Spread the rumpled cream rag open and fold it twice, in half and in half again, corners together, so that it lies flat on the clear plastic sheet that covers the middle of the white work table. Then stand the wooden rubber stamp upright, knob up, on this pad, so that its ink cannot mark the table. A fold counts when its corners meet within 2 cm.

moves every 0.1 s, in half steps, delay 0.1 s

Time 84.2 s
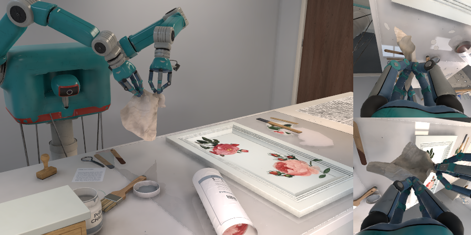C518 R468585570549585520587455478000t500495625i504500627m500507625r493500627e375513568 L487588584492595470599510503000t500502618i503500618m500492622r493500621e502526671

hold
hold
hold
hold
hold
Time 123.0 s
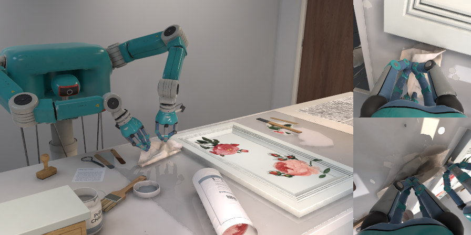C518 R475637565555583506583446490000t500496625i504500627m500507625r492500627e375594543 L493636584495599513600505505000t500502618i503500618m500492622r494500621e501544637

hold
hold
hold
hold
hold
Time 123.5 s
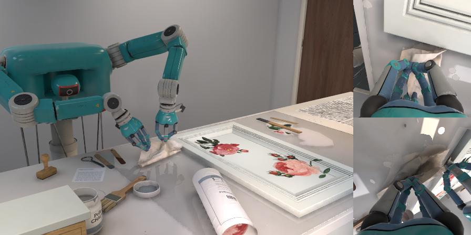C518 R475637565555583506583446490000t500496625i504500627m500507625r492500627e375594543 L493636584495599513600505505000t500502618i503500618m500492622r494500621e501544637

hold
hold
hold
hold
hold
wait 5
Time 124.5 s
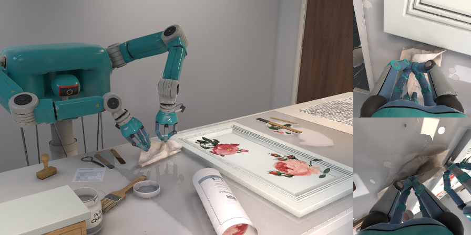C518 R475637565555583506583446490000t500496625i504500627m500507625r492500627e375594543 L493636584495599513600505505000t500502618i503500618m500492622r494500621e501544637

hold
hold
hold
hold
hold
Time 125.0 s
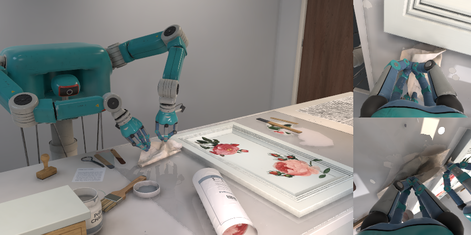C518 R475637565555583506583446490000t500496625i504500627m500507625r492500627e375594543 L493636584495599513600505505000t500502618i503500618m500492622r494500621e501544637

hold
hold
hold
hold
hold
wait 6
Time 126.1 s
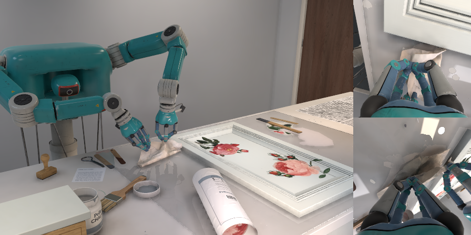C518 R475637565555583506583446490000t500496625i504500627m500507625r492500627e375594543 L493636584495599513600505505000t500502618i503500618m500492622r494500621e501544637

hold
hold
hold
hold
hold
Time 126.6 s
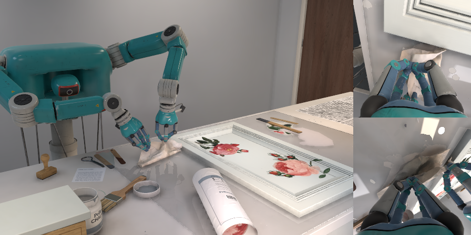C518 R475637565555583506583446490000t500496625i504500627m500507625r492500627e375594543 L493636584495599513600505505000t500502618i503500618m500492622r494500621e501544637

hold
hold
hold
hold
hold
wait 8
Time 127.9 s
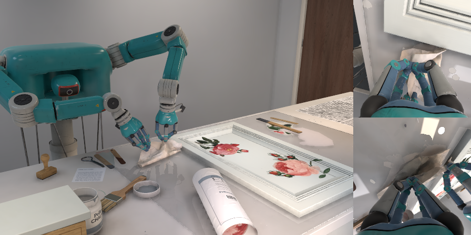C518 R475637565555583506583446490000t500496625i504500627m500507625r492500627e375594543 L493636584495599513600505505000t500502618i503500618m500492622r494500621e501544637

hold
hold
hold
hold
hold
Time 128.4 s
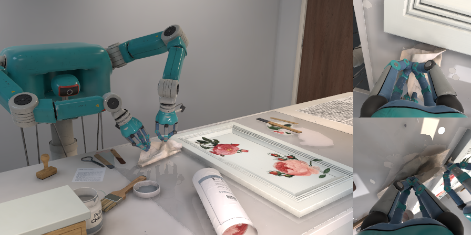C518 R475637565555583506583446490000t500496625i504500627m500507625r492500627e375594543 L493636584495599513600505505000t500502618i503500618m500492622r494500621e501544637

hold
hold
hold
hold
hold
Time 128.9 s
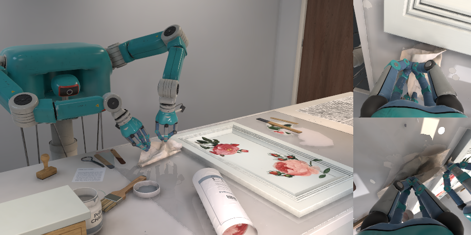C518 R475637565555583506583446490000t500496625i504500627m500507625r492500627e375594543 L493636584495599513600505505000t500502618i503500618m500492622r494500621e501544637

hold
hold
hold
hold
hold
